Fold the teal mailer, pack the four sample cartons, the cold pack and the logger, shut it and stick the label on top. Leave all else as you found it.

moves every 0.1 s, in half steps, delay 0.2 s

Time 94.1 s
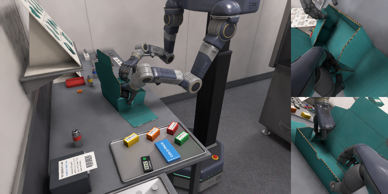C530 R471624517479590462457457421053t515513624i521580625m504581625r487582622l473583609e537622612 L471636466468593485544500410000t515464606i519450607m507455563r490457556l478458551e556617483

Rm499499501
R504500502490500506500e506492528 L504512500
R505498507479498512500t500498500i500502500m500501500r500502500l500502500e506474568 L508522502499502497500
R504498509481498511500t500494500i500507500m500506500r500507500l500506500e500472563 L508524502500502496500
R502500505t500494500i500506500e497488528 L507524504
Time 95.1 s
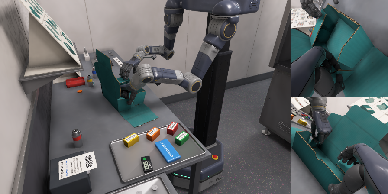C530 R472623518474584452460446426065t515507624i521587625m503587626r487588622l473589609e538618623 L471636467468593484544500410000t515464606i520450606m507454562r490457556l478458551e556617483

R490502506503492499500
R486502506504490497500
R486502506503488499500
R486498502503492499500e470490505
R483498494503496499500e479500489
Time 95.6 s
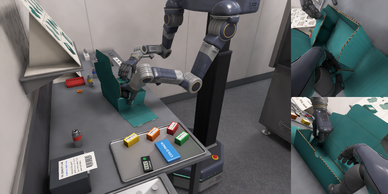C530 R469624520479585452466447422065t515507624i521587625m503587626r487588622l473589609e530614626 L471636467468593484544500410000t515464606i520450606m507454562r490457556l478458551e556617483

R486500488e479502488
R485500490t500501500r500499500
R483498489
R483500489502500501500
R490500493t498502500
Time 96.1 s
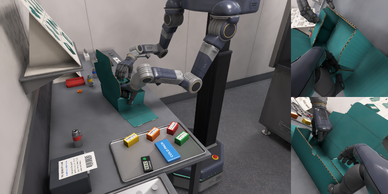C530 R465624518480586453467449421066t516506624i521587625m503587626r487587622l473589609e524614624 L471636467468593484544500410000t515464606i520450606m507454562r490457556l478458551e556617483

R497500496500500500500
Rt498503501
R500500500
Rt498503500
hold
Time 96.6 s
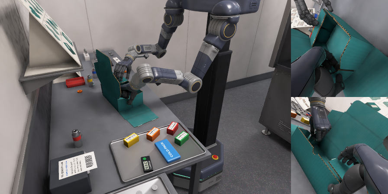C530 R463624517480586453467449421065t516507625i521587625m503587626r487587622l473589609e523614623 L471636467468593484544500410000t515464606i520450606m507454562r490457556l478458551e556617483

hold
R497504496511502496500t499501500i500499500m501499499r500495500l500495500
R496506496521506490500i500500499r500498500l500497500
R496506496523508489500i500499500r501500500l499500500
R495510497525510490500r500501500l499501500
R493510496526510488500t500505500i500497501m499498501r500496500l500496500
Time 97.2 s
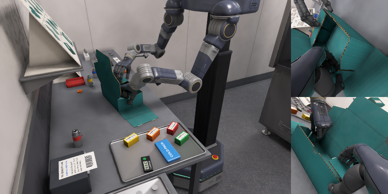C530 R463625517484591462462459417063t516508625i521586625m505586625r487584622l473586609e517613620 L471636467468593484544500410000t515464606i520450606m507454562r490457556l478458551e556617483

R492510498523506489500t500507499i500496500m499498500r500496500l500497500
R493508505517496493500t499504500i500499500m499500500r500498500l500499500
R494506513511484496500t499498500i500503500m500503500r499503500l500502501
R495504515506478496500t498486500i500514500m500512500r499509500l500513497
R495506515506476496500t498495500i500504500m500502500r499503500l500505499
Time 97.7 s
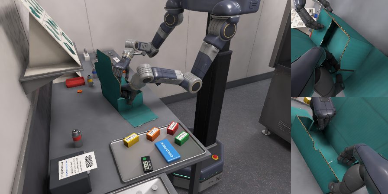C530 R462627518490598481458479412058t517511624i521583625m504585625r488585621l472585609e505608618 L471636466468593484544500410000t515464606i520450606m507454562r490457556l478458551e556617483

R489506513506470496500t499489499i500508499m500508500r499508500l500509497
R487506509504466497500t500494500r499507500
R484506505501464498500t500490500i500510500m500510500r499512500l500508497
R483504503498464499500t500498500i500503500m500503500r499507500l500502499
R484500496498464499500m500501500r500502500
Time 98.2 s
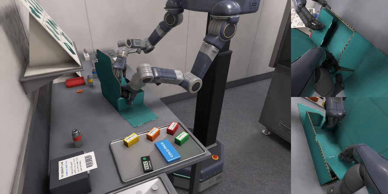C530 R459628521497599484484484403084t515497624i521595625m504596625r488597621l472597606e498601620 L471636467468593484544500410000t515464606i520450606m507454562r490457556l478458551e556617483

R487500491496464500500t500504500i500496500m500496500r500495500l500498501
R486500488496464500500t500501500i500499500m500499500r500493500l500497501e466476474
R485500486496464498500t500508501i500496501m500497500r500491500l500495502
R486500484496464498500t500503500i500497500m500497500r500496500l500499500
R488502483496464500500t500508500i500491500m500491500r500494500l500495502
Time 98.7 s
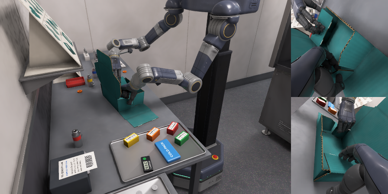C530 R455628519504598481519481404085t515497625i521596625m504597625r487597621l473596606e489595613 L471636467468593484544500410000t515464606i520450606m507454562r490457556l478458551e556617483

R490502484497466501500t500504500i500498500m500498500r500497500l500498501
R489502486498468499500t501517500i500492500m500495500r500495500l500496502
R494500490498480499500t500503500i500497500m500496500r500496500l500497501
hold
Rt500504499i500497500m500496500
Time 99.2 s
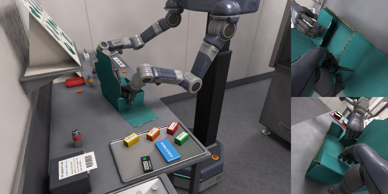C530 R451629515511597480548477415063t515511625i521588626m504591625r487589621l473592608e481590601 L471636467468593484544500410000t515464606i520450606m507454562r490457556l478458551e556617483

Rt500497500i500500499m500499500
Rt500501500i500497500m500496500r500495500l500495500
R499504497505500503500t500503500i500496500m500495500l500494500
R496508496511498505500t500507499i500495500m500491500r500491500l500495500
R496510496511500505500t500503500i500500499m500499500r500495500l500496500
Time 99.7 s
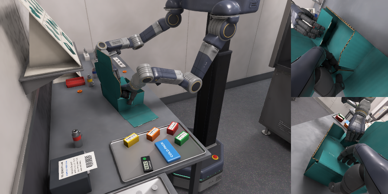C530 R451629515511597481549478415060t515510625i521584625m504585625r487585621l473586609e481589601 L471636467468593484544500410000t515464606i520450606m507454562r490457556l478458551e556617483

R494514499509502504500t500503500i500497500m500499500
R493518501509502504500
R493522501509500504500
R494522504508488506500t500504499i500494500m500495500l500497500
R494522508506476505500m500495500l500496500e487482473
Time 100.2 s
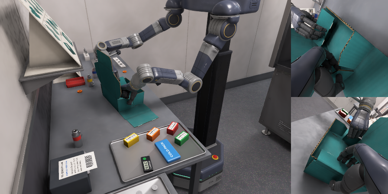C530 R450631515507599488550486414052t515516625i521582625m504584625r487579621l473581609e480588598 L471636467468593484544500410000t515464606i520450606m507454562r490457556l478458551e556617483

R496518509504480502500t500504500i500494500m500495500l500496500e488484479
R496514507501490498500t500504500i500494500m500496500r500499500l499496500
R496512507499496497500i500494500m500496500l499497500
R496512509496498498500
R496514507498498499500l500499500
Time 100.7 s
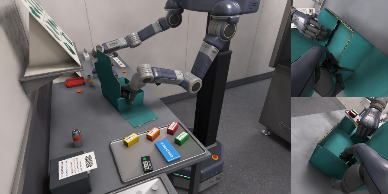C530 R448635516507599492561489422042t516521624i521579626m504578625r487578621l473576609e478585594 L471636466468593484544500410000t515464606i520450606m507454562r490457556l478458551e556617483

R497514505
R499510502t500502499i500494499m500498499r500499500
Rt500503499
R500506504t500504499i500493499
Rt500504500m500498500r500499500
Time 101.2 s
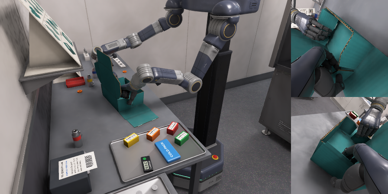C530 R448637516508599490562487423038t516524624i521578625m504576625r487578621l472574609e478586593 L471636466468593484544500410000t515464606i520450606m507454562r490457556l478458551e556617483

Rt500506499i500490499m500495500r500499500l500497500
Rt500507499i500489499m500494500
Rt500507498i500488498m500494499r500498500l500496500
Rt500507498i500488498m500494499l500497500
Rt501508498i500487498m500494499l500497500
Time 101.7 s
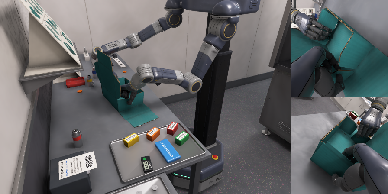C530 R448637516508599490562487423028t516531622i521575625m504573625r487576621l472571609e478586593 L471636466468593484544500410000t515464606i520450606m507454562r490457556l478458551e556617483

R497504505t501508498m500494499r500498500
Rt501509498i499487498m500494499l500498500
Rt501510497i499486497r500498500
Rt501512496i499485497m500493498r500498500l500498500
Rt501513496i500484497m500492498r500498500
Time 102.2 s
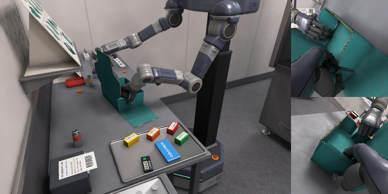C530 R448638516508599490562487423024t516533622i521572625m504571625r487573621l472568609e478586593 L471636466468593484544500410000t515464606i520450606m507454562r490457556l478458551e556617483

Rt501514496r500497500
Rt502515495i500484496m500492498l500499500
Rt502516494i499483496m500492498r500497500l500498500
Rt502517494i499482496m500491498r500497500
Rt502518493i499481495l500498500
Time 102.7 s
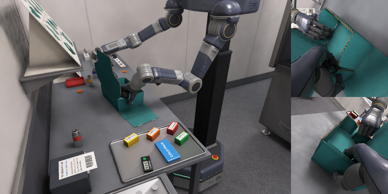C530 R448638517508599490562488423020t516535622i521570626m504569625r487570621l472566609e478586593 L471636467468593484544500410000t515464606i520450606m507454562r490457556l478458551e556617483

Rt502519492i499481494m501491497r500497499l500498500
Rt503521492i499480494m501490497r500497499l500498500
hold
Rt503522491i500479494m500490497
Rt503523490i500478493m500489496r500498500l500498500
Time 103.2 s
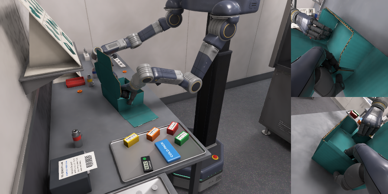C530 R448638517508599491562488422015t515537622i520568626m504567625r487566620l472563609e478586593 L471636467468593484544500410000t515464606i520450606m507454562r490457556l478458551e556617483

Rt503524489m500489496
hold
Rt503524489r500498500
hold
L508520502t503488494i502509495
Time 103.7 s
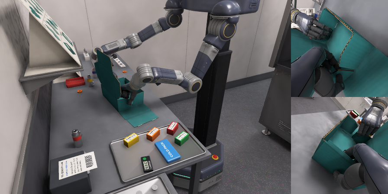C530 R448638517507599491562488422013t516538621i522566626m504565625r487564621l473561609e478586593 L471636467468593484544500410000t515464606i520450606m507454562r490457556l478458551e556617483

L506514501t500498499i500502499
Rr501498500 L504506500501500498500t500501500i500499500
L504498500t500503500i500497500
L504476500501494498500t501504500i500496500
Rt504518492i498480493m500491497r500498499l500498500 L505438503504482493500t501506501i499491500m500500502r500501501l500501501
L508414506510474489500t501506501i499490501m500501504r500501502
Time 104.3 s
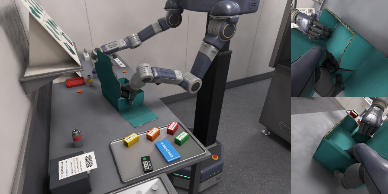C530 R448638517508599491562488422004t515544619i522563625m504562624r488562621l473561609e478586594 L472635467470594485545500410000t514466606i519448606m507455563r490457556l478458551e556617483

L512422517515472492500t501511501i498484501m500500506r500502506l501502505
Rt505519491i499480492m501490496r500499500l500498500 L513442524517470497500t501505500i498492501m500500506r500501504l501502504
L513460531518472504500t500510501i498489500m500500506l500500504
L514474538521472508500t501504499i499494500m500501505r500500502l500501504
L514480538522472509500t499506500i499492500
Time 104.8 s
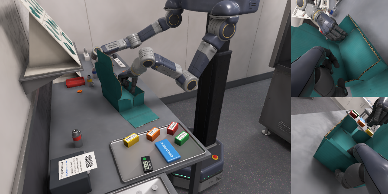C530 R448638517508599491562488422003t515543620i519561625m504560625r488561620l472559609e478586593 L474617471478597490566507425019t516477607i517432607m507455569r490459561l478461555e553615485

L514480538521472511500t500502499i499495500m500501502r500500502l501501503
L514480538521474511500t499505502i499494502r500500502
L514480538521474511500t500505504i499494505r500500502
L514480538521472511500t499505505i499495506r500500502
L515478541522472509500t500505506i500494508
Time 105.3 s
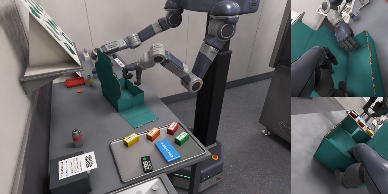C530 R448638517508599491562488422003t515543620i519561625m505560625r488560620l472559609e478586593 L477611482470595503581527448030t515485608i516422609m507457574r490459564l479461559e563621492

L515478541522474509500t500503506i500496506
L513482533518478509500r500501501
Rt504520491i501480492r500499500l500498500 L507492517509488504500
L504498504t500501501
L503500499t500502501
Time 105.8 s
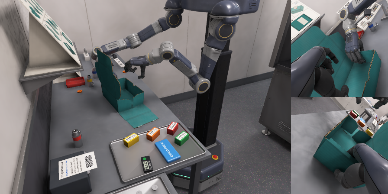C530 R448638517508599491562488422003t515543620i519561625m505560625r488560620l472559609e478586593 L480605493460591512587542475040t515490616i515414618m507457574r490460566l479461559e573624496

hold
hold
hold
L504498500
L506498501
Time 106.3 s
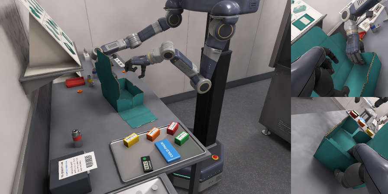C530 R448638517508599491562488422003t515543621i519561625m505560625r488560620l472557609e478586593 L480605493460591512587542475042t515492617i515414618m507457574r490460566l479461559e573624496

hold
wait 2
Li500499501m500500501
Lt500504504i501494505m499499512r500501505l500500501
Rt503519492i501479492r500499500 Lt501511506i503487507m498489532r499498527l501502514
L503498499t496516506i505486506m498461547r497472551l499490538
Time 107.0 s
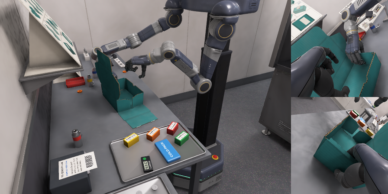C530 R448638517508599491562488422003t516543621i519561625m505560625r488560620l472557609e478586593 L481605493460591512588542475044t515493618i515412620m506457577r490460567l479461559e574624496

Lt500515502i505490502m498441538r497446550l494458547
Lt503509500i503495500m499448519r498436528l492438530
Lt502504499i501496499m500475503r500457506l494448507
Lt500502500m500490499r501483498l499473495
Lr500494499l500490496
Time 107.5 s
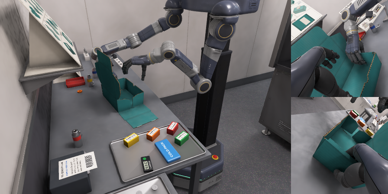C530 R448638517508599491562488422003t516542622i522561626m505559625r488559620l472557609e478586593 L481605493460591512588542475096t517511623i521396625m504397626r487399623l472407607e574624496

hold
Rt501517493i499482493m499493497r500499500 L501500503500498500500t500497501i500503501m500504500r500503500l500501500
Rt500511496i499485494m499495498 L498508521499486502500t500494501i500505501m500506500r500504500l500502501
Rt500507497i499487495m499496498 L494516544499474502500t500491501i500508501m500508500r500507500l500504502
Rt499506498i498489496m500498499 L493518555501470503500l500504502
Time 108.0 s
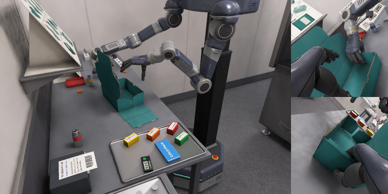C530 R448638517508599491562488422003t517541622i523561626m504559625r488559620l472557609e478586593 L480606495459591510588542479096t515510624i521397625m504398625r487398622l472400604e576625497

Rt499504499i499490497 L492516556500470504500t500492500i500507500m500508500r500507500l500506503
Rt499504499i499492497m500499500r500501500 L492518556498468504500m500502500r500507500
Rt500506498i499492497m500498500l501499500 L490518555498468504500t500494501i500503500m500502500r500507500l500504502
L490518555500468504500t499497500i500502500m500503500r500501500l500501500
Rt500506498i499493498r500501501 L488518555500470504500t499490500i500509500m500512500r500507500l501507502
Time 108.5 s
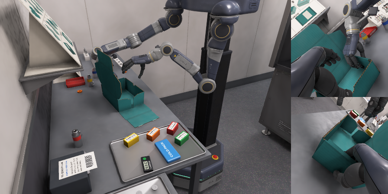C530 R448638517508599491562488422005t516539623i522560625m504559625r488559620l472557609e478586593 L477611510456590497590544506078t516499624i521407625m504405625r487407622l472406608e582626498

Rm500499500 L483526552498476504500t500490500i500511500m500512500r500511500l500512501
Rt500505499l500499499 L477534547499482502500t500490500i500511500m500512500l500510500
Rr500499500 L472540533501490503500t500499500i501500500m500501500l500503499
L476544517t500495500i500502500m500501500r500505500l500501499
Rt500506498 L487528504500500500500t500498500i500504500m500503500
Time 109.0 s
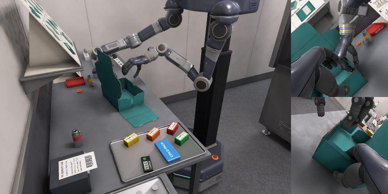C530 R448638517508599491562488422005t516539623i521560626m503559625r488560621l473556609e478586593 L471620523455588487585547523054t515487625i521418626m504419625r487418622l473419609e578625502

Ri500492498m500498499l500501500 L496510498t500497500i500505500
L501500498i500501500m500501500
Lt500494499i500502500m500501500
Lt500498500
Lt500495500i500504500m500503500
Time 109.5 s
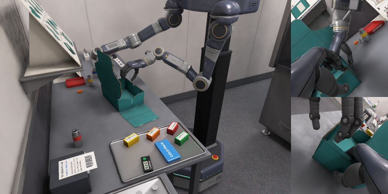C530 R448638517508599491562488422005t516539623i522559626m503559625r488559621l472557609e478586593 L469623523455589487585547523049t515484625i521421626m504421625r487422622l473420609e578625502

L503498499t500502500i500501500m500501500
Li500499500
L503498499t500503500
Li500499500
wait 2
L503506499
L503514499
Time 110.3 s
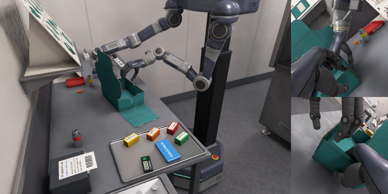C530 R448638517508599491562488422005t516539623i522559626m503559625r488559621l472557609e478586593 L469623523455589487585547523047t515484624i521422626m504422625r487422622l473420609e578625502

L503518499
L503518499
L503524499
L501530498
L499536497i501504500
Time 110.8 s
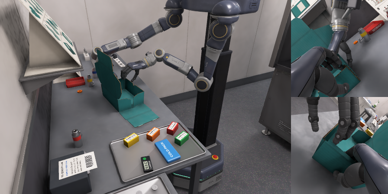C530 R448638517507599491562488422005t515539623i521559626m503558625r488559621l472557609e478586593 L469625524453587488584549523048t515484624i521419625m504422625r487422622l473420609e579625501

L498540495i501506500
L497540492i500508500
Li499511500
Li499513500
Li499514500
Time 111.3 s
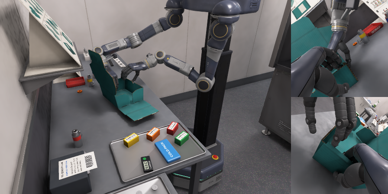C530 R448638517507599490562488422006t515538623i521558626m503558625r488559621l472557609e478586593 L469627525450586488583551522051t515484624i522415625m504422625r487422622l473420609e581625501

Li499516500
L498538490i498517500
L498542490i498518499
Rt501509497i499493497m501500500 L498546490i498519499
L499548488i499520498
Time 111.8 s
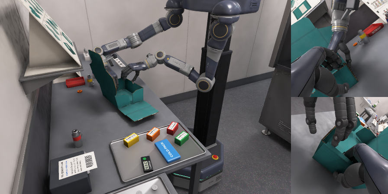C530 R448638517507599491562488422006t515538623i521558626m503558625r488559621l472557609e478586593 L469627525449585489582552522050t515484624i521416626m504422625r487422622l473420609e581625500

Li499521498
Li499523498
Li499524497
Li499525497
L499548488i499526497
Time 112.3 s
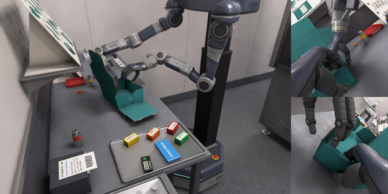C530 R448638517507599491562488422006t515538623i521558625m504558625r488559621l472557609e478586593 L469627525448585489582553522050t515484624i521416626m504422625r487422622l473420609e581625500

L503548486i499527496
L507550481i499528496
L507552481i500529495
L506554483i500530495
L505554485i500532494
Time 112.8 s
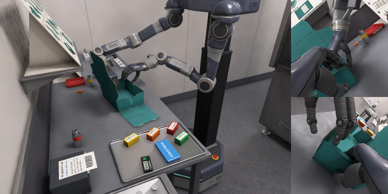C530 R448638517507599491562488422006t514538623i521559625m504559625r488559621l472557609e478586593 L470627523448585488582553523050t515484624i520416626m504422625r487422622l473420609e583626499

Li499533494
Li499534493
hold
Rt503508498m500500501 L504554488i498535492
L504558488
R498502499 L504562487
R498504499m500496498 L505564485i499535492
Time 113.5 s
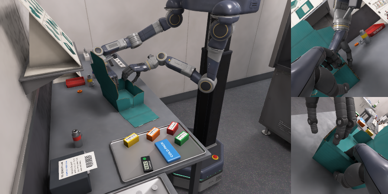C530 R448638517507599490562488422006t515538623i521559625m504559626r488559621l472557609e478586593 L470627523447584489581554522050t515484624i521416626m504422625r487422622l473420609e583626499

L505566485i500536492
R501504498 L504566484i500537491
Li499538491
R498504499
hold
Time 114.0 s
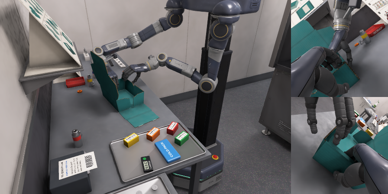C530 R448638517507599490562488422005t515538623i521559625m504558625r488559621l472557609e478586593 L471628523446583489580555522051t515484624i523414625m504422625r487422622l473420609e584626498

hold
Rt503513495i500491497r500499500 L504520491499498484500
Rt504523490i499486495m500495498r500498499 L509480491498502490500t500499500i498519499r500502500l500502500
Rt505531484i499481492m500493497r500497499l500499500 L509444482500510496500t500493499i499496501m500502500r500500499l500500501
Rt501529485m500492496r500497499 L519428471501518498500t500499500m500501500r500501500l500501500
Rt501528485i499479491 L525444450500526496500i500490502
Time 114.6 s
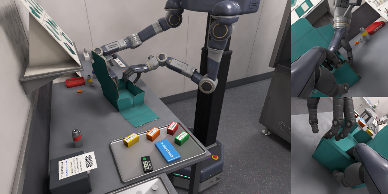C530 R448639517508599490562487423003t518541623i521560626m504558625r488558621l472557609e478586593 L471625521448585489582553521039t515484624i521437623m504422625r487423622l473421609e584626498

L524458434498532490500t500502500m500501500r500501500
Rl501499500 L521462426498534490500t500501500
L520464428498536490500t500499500l500501500
L522466428498536490500i500501500e456494507
L523468427498536490500t500504500i500496500m500496500r500496500l500496500
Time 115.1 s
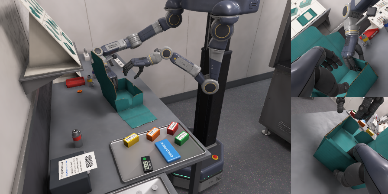C530 R448639517508599491562488423003t516541622i517560625m503558625r488557621l473556609e478586593 L477612505453588502588547497043t515482624i521424626m504424625r488424622l473421609e584626497

L527476424498536495500
L529486416499536497500
L531496411501538498500t500509500i500492500m500492500r500492500l500493500
Rt501527486i503478491m501492497l500499500 L533500407501538498500t500504500i500497500m500496500r500496500l500497500
L534502405502536501500t500511500i500490500m500489500r500489500l500492499
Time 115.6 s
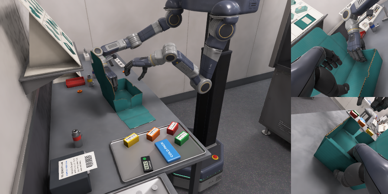C530 R448639517508599491562488423002t516542622i517560625m503558625r488557621l473556609e478586593 L484605484461591516584542466051t515486624i521420626m504420625r487420621l473418609e569623493

L534504405502536501500t500503500i500497500m500497500r500497500l500497500
L533506407503536504500t500510500i500490500m500490500r500490500l500491498e461466422
L531508406504534504500t500504500i500496500m500497500r500497500l500498500e483468409
L529512407509532509500t500511500i500489500m500489500r500489500l500491496e508470399
L525516414511528510500t500514498i500487498m500486500r500489500l500492496e528470398
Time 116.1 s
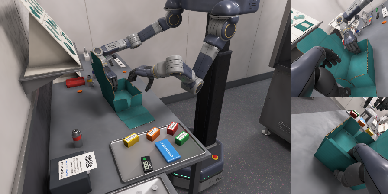C530 R448639517508599491562488422003t516542622i516560625m503558625r488557621l473556609e478586593 L493606458466589531566545440073t515497624i521409626m504409625r487408622l472407608e557615474

L518512446508516506500l500491495e526480435
Rt501527486i504477490l500499500 L509504482r500493500l500494497
Lr500496500
Li500499500
hold
